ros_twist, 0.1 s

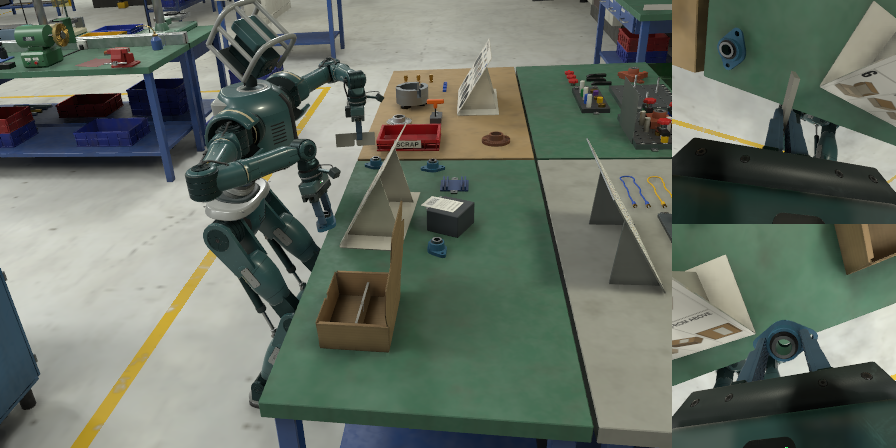R 349 -305 152, 24 -3 -97, -5 -100 1, 45. L 297 284 182, 0 0 -100, 25 -97 0, 5. Base. Camera 923 -1869 986, -29 84 -46, 95 29 -8

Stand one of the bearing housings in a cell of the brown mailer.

right_twist: {linear: {x: 0.000, y: 0.000, z: 0.000}, angular: {x: 0.00, y: 0.00, z: 0.00}}
right_gripper: {position: 0.035}
left_twist: {linear: {x: 0.000, y: 0.000, z: 0.000}, angular: {x: 0.00, y: 0.00, z: 0.00}}
left_gripper: {position: 0.000}
cmd_vel: {linear: {x: 0.013, y: -0.159}, angular: {z: 0.04}}
